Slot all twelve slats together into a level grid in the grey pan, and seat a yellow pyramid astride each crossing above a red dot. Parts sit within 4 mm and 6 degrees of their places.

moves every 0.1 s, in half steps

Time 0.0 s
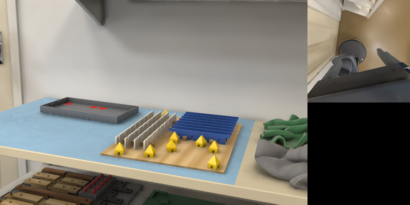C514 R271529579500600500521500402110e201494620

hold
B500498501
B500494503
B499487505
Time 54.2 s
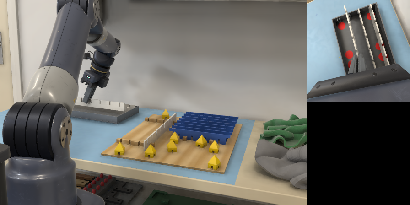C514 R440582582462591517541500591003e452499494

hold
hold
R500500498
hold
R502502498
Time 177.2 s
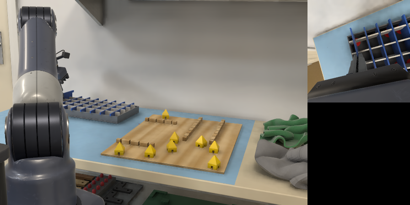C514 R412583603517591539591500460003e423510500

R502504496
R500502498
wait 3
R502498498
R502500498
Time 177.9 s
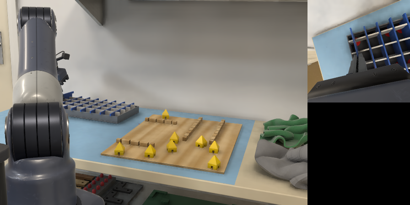C514 R412584603517591539591500460003e423510500

R502504500
R502506500
R502506498
R502506498
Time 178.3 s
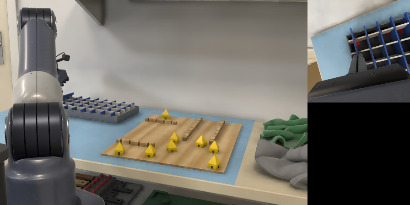C514 R412586603517591539591500460003e423511501

R502506498
R500506498
R500506498
R502506496
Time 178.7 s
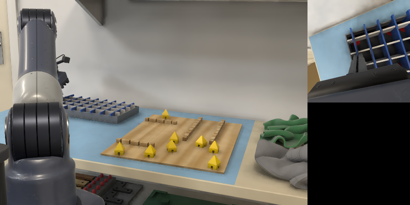C514 R412588603517591539591500459003e423512501

R502502496
R500500498
hold
hold
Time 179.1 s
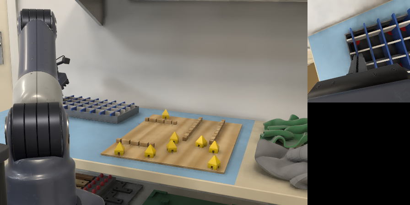C514 R412588603517591539591500459003e423512501

hold
R502498498500500500515
R502498498500500500511
hold
hold
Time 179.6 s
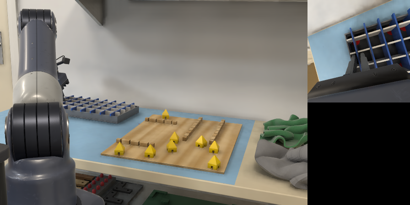C514 R412588603517591538591500460014e423512501

R500498498
hold
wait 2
R502486498
R502476498
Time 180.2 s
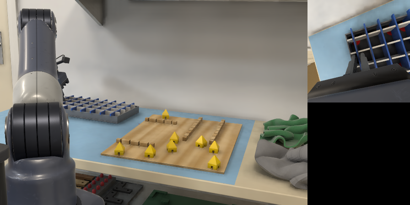C514 R412587603517591539591500460014e423512501

R502466498
R502462496500500500522
R511460493500498500500
R523468490
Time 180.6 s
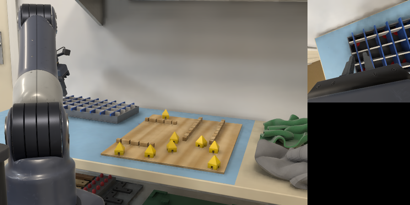C514 R414579602517591539592500460033e423509499

R543480484500496500500
R558492479500492500500
R572496473500492500500
R576498473500492500500
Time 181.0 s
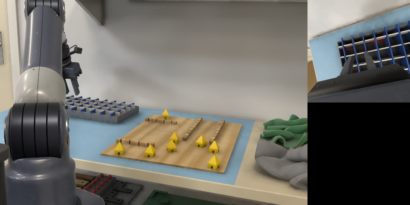C514 R427578598515591539594500465036e430501495

R578498471500490500500
R578498471500490500500
R576498471500492500500
R576498473500492500500
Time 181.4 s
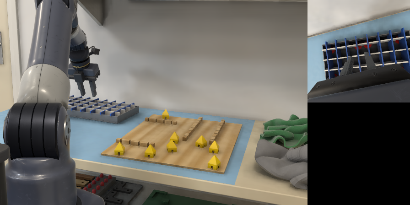C514 R444578592512591540596500472036e439494490

R576498473500492500500
R578498473500492500500
R576498473500492500500
R576494473500490500500
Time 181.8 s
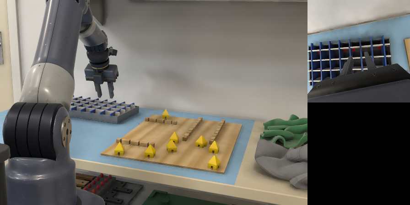C514 R460578587509591541598500478036e447491486

R576494473500490500500
R576496473500492500500
R578496475500492500500
R580498475500492500500
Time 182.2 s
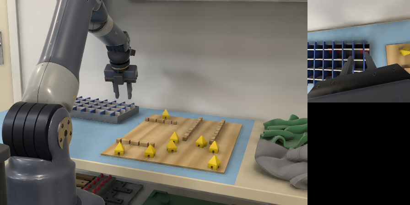C514 R478577581506591542599500485036e455489482

R578500473500492500500
R578500473500492500500
R576498473500492500500
R576498473500490500500
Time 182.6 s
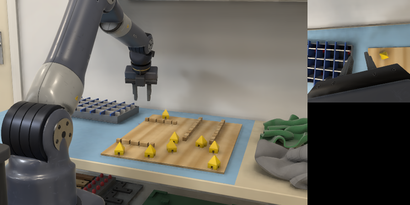C514 R495577576503591542600501492036e463489480

R574498475500490500500
R574500475500492500500
R564500476500494498500
R554502479500494498500
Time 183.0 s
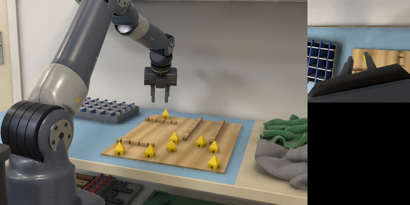C514 R510578571501591542600500498036e471491479

R539512484
R523520490500498500500
R509522493
R502518496
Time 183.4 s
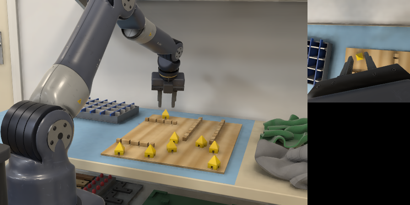C514 R515582569500591542600500500036e475493479

R498510498
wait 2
R500498498
R500500498
R500506498
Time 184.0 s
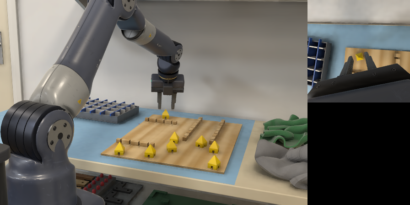C514 R514583569500591542600500500036e475493479

R498512498
R498518498500498500500
R498520498
R500520498
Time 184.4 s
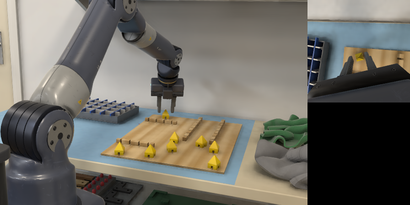C514 R514587569500591542600500501036e475494481

R500516498
R500514498
R502512498
hold
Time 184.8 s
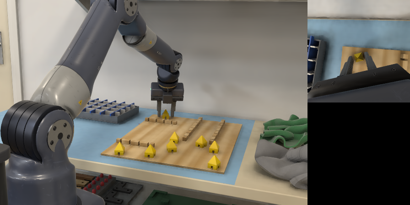C514 R514591569500591542600500501036e476496482

hold
R500496500502500500479
hold
R500498498
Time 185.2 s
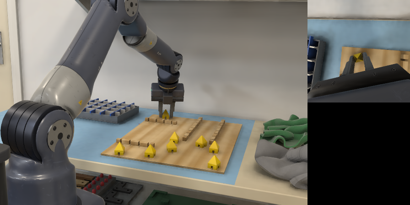C514 R514591570500591542600500501024e476496482

hold
hold
hold
R500488498
R500478498
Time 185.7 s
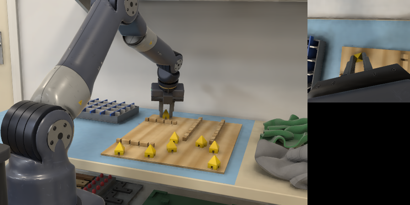C514 R514590569500591542600500501024e476496481

R500466498
R500462498
R498460500
R494462503
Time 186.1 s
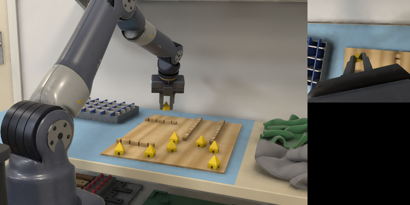C514 R514582570500591542600500501024e475493479

R479472508500502500500
R459484516500506500500
R444492525500508500500
R436496530500508500500
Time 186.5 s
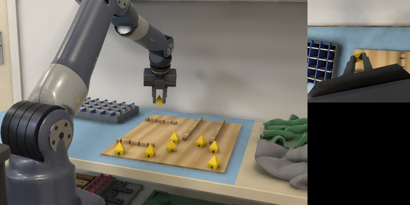C514 R506578573501591542600500497024e470491480

R431500532500508500500
R429502533500508500500
R430502530500508500500
R428500531502508500500
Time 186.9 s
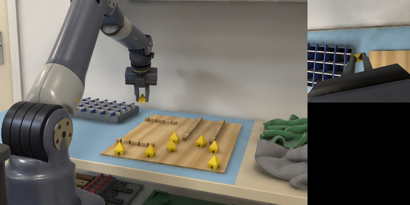C514 R491579581504591542600500491024e463491483

R428498529502508500500
R430498528500508502500
R432498530500510502500
R433498532500510500500
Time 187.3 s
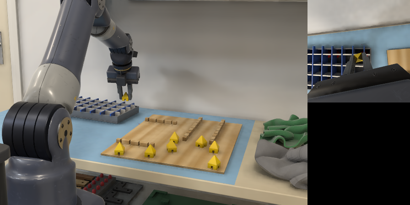C514 R475579587507591542599500484024e455493487

R433498534500508500500
R431500532500508500500
R430498530502508500500
R430498530502508500500
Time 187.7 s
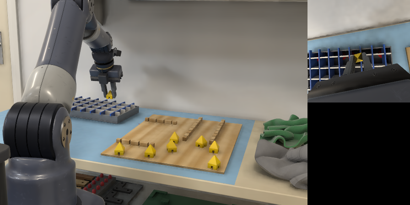C514 R460579595510591541597500477024e448497492

R433496532500508500500
R433498532500510500500
R431496532500510502500
R429496533502508502500
